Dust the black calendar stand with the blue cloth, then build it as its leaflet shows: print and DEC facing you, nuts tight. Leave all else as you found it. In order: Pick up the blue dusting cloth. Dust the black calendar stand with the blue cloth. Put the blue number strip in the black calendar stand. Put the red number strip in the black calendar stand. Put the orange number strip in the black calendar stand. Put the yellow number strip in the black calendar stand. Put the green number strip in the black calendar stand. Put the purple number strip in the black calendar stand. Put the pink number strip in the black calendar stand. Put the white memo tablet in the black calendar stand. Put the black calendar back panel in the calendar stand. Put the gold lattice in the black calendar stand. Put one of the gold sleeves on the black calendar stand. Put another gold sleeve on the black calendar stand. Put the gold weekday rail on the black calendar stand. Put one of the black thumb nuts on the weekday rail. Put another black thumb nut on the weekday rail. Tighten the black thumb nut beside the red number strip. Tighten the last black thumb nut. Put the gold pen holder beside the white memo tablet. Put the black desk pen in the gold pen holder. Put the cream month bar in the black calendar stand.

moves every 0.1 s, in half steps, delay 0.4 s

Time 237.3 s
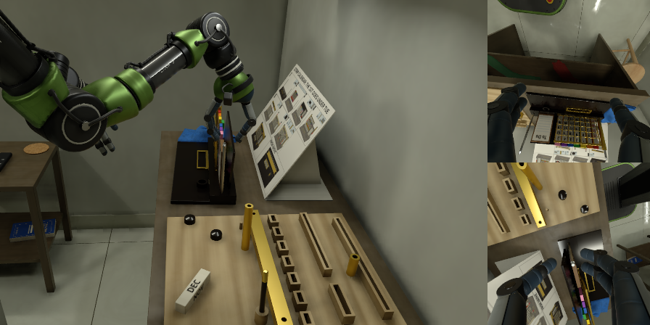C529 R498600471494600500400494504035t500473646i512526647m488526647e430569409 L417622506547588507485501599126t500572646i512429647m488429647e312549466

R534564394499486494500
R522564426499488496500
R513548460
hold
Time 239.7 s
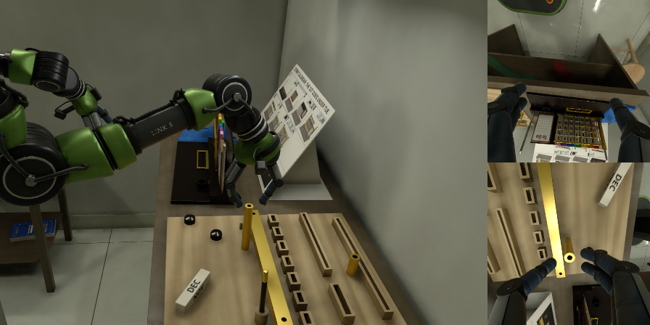C529 R511618433497600499401497486036t500473646i512526647m488526647e423578387 L417622506547588507485501599126t500572646i512429647m488429647e312549465

hold
Rt500505500i500496500m500495500
Rt500513500i500488500m500487500
Rt500513500i500488500
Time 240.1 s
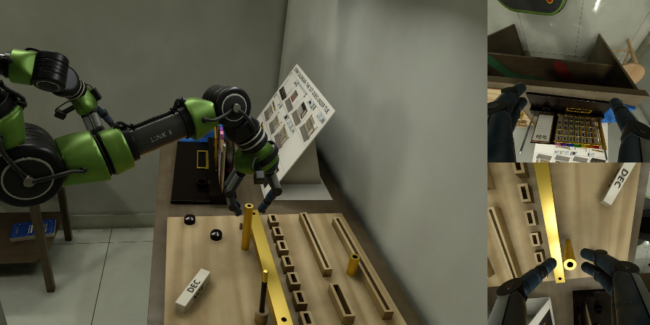C529 R511622433497600499401497486036t500473646i512526647m488526647e422578387 L417622506547588507485501599126t500572646i512429647m488429647e312549465

Rt500506500i500488500m500489500
Rt500506500i500494500
Rt500505498i500497499m500497499
Rt500514494i500493496m500492496
Rt500519491i500488494m500487494
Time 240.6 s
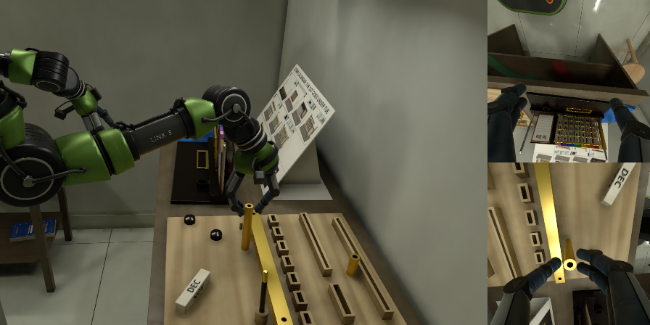C529 R511622433497600499401497486017t500483646i512518647m488517647e422578387 L417622506547588507485501599126t500572646i512429647m488429647e312549465

Rt500515493i500488495m500490495
Rt500516493i500486494m500488495
R500494498t500516492i500485493
R500472498m500487495
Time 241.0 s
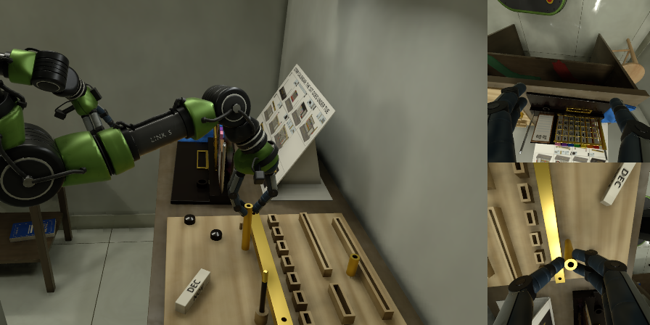C529 R511622433497600499401497486008t500487645i512513647m488512646e422578387 L417622506547588507485501599126t500572646i512429647m488429647e312549465

R498442502
R494408517502502500500t500517491i500484493m500487494
R487382538502504500500
R480366561500506498500
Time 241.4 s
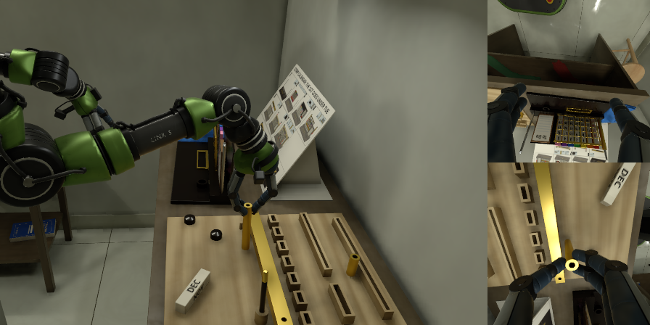C529 R511622433497600499401497486006t500489644i512513646m488511646e422578387 L417622506547588507485501599126t500572646i512429647m488429647e312549465

R473356579t500517492
R468356591498504498500
R464360600498504500500
R458382617
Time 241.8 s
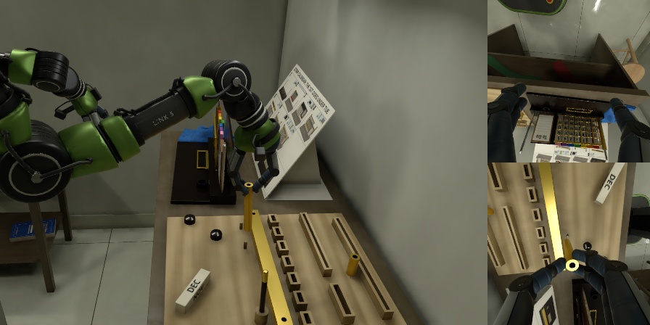C529 R510605437497600500401498487005t500489644i512513646m488510646e425576390 L417622506547588507485500599126t500572646i512429647m488429647e312549465

R452406634
R448436649500502502500
R447458651
R455486627502502502500
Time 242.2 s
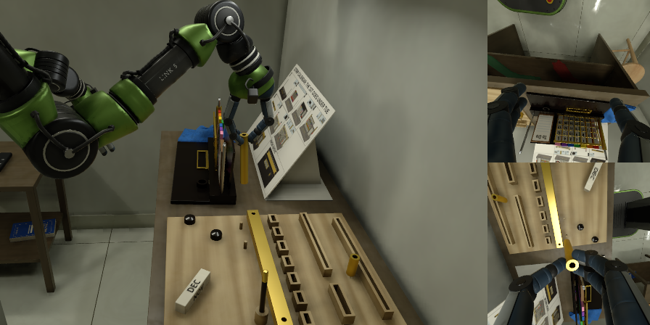C529 R505584453498600499401498489005t500489644i512513646m488510646e432571402 L417622506547588507485500599126t500572646i512429647m488429647e312549465

R465508596
R480514555
hold
hold
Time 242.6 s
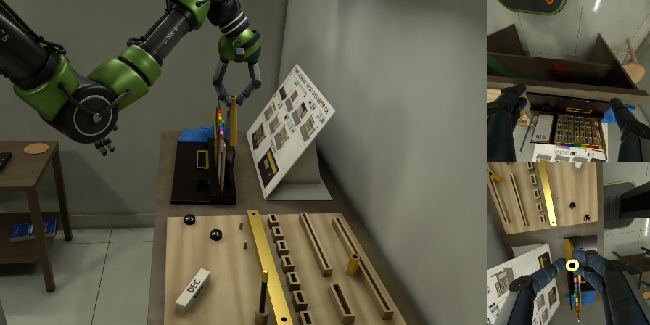C529 R498576473498600499401497490005t500489644i512513646m488510646e434565414 L417622506547588507485500599126t500572646i512429647m488429647e312549465

hold
R498500498
hold
hold
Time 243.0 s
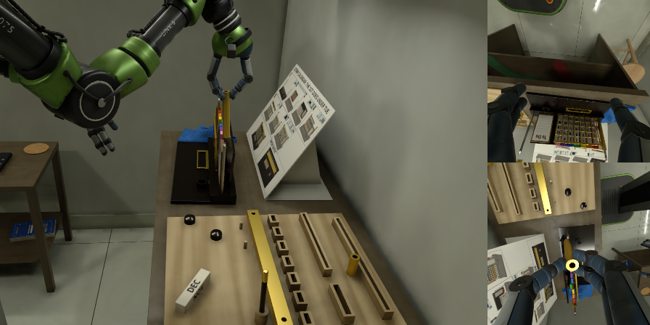C529 R495578483497600499400497491005t500489644i512513646m488511646e433561420 L417622506547588507485501599126t500572646i512429647m488429647e312549466

R497500494
R497502490
R494504487
R494506487
R494506487
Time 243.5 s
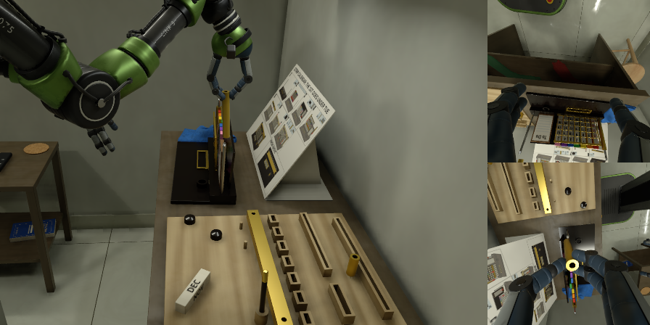C529 R495578483497600499400497491005t500489644i512513646m488511646e433561420 L417623506547588507485501599126t500572646i512429647m488429647e312549465

R494506487
Rt500516493i500483493m500486494
R497504494
R497504496
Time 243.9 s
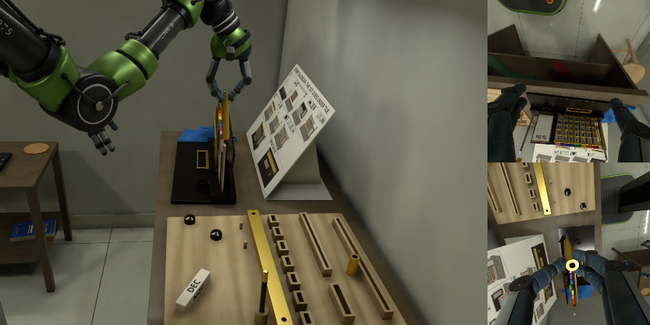C529 R494579482497600500400497491005t500489644i512513646m488511646e433562419 L417622506547588507485501599126t500572646i512429647m488429647e312549465

R498506498
hold
R500504498
R500502500
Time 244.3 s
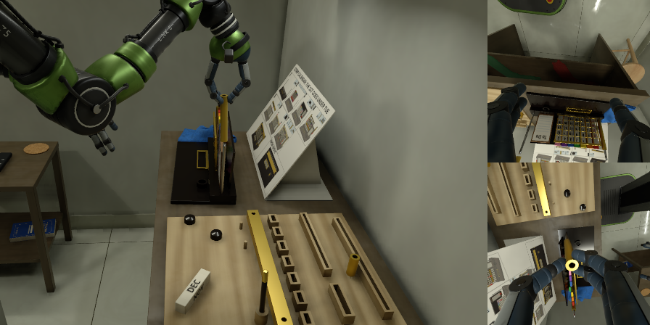C529 R494580481497600500400497491005t500489644i512513646m488510646e432563418 L417622506547588507485501599126t500572646i512429647m488429647e312549465

R498502500
R496500499
R494500497t500515493i500484493m500488494
R495500493
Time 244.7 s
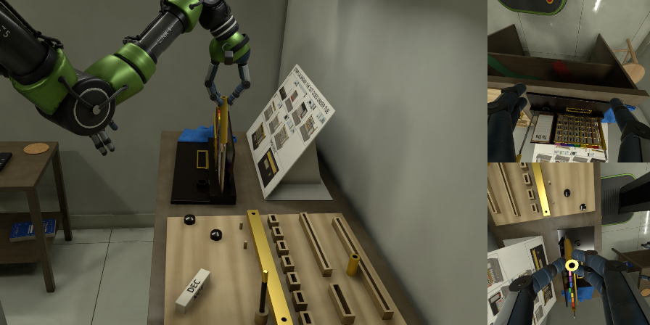C529 R494580481497600499400497491005t500489644i512513646m488510646e432563418 L417622506547588507485501599126t500572646i512429647m488429647e312549465

R499500492
R503500494
R506500497t500516492m500487494
R502502500
